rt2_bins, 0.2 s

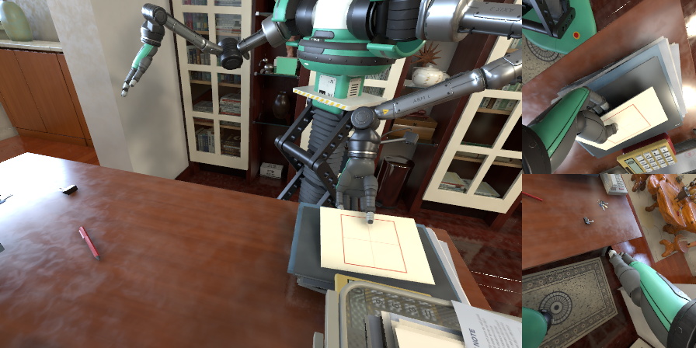R 513 -306 256, -34 5 -94, 92 -17 -34, 30, tips 55 104 75, 27 144 96, 5 153 102, -18 145 97, -39 118 91. L 243 413 104, 53 72 -45, 27 36 89, 10, tips 16 -32 124, 21 -59 126, 4 -56 125, -13 -56 122, -28 -57 110. Camera 658 632 446, -46 -73 -51, -86 51 5

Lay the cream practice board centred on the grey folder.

0 128 128 128 128 128 128 176 128 128 128 128 128 128 128 128 128 128 128 128 128 129 127 129 129 128 120 132 128 202 127 130 128 128 127 128 128 126 128 128 126 128 128 125 128
